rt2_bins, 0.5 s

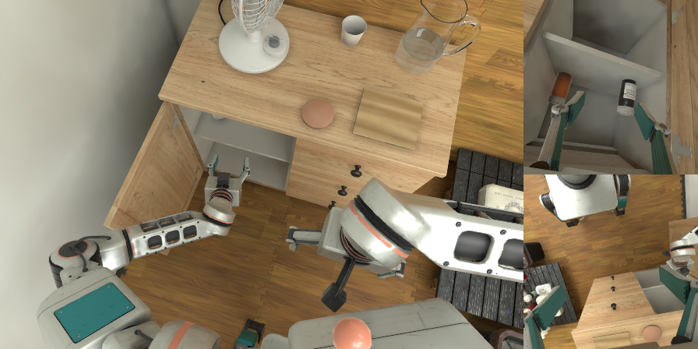R 417 75 597, -3 0 -100, 0 100 0, 144. L 680 401 152, 80 18 -57, -21 98 1, 84. Camera 307 174 1264, 31 10 -95, 30 -96 -1

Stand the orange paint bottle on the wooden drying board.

0 141 128 61 128 157 128 0 128 128 94 128 128 128 106
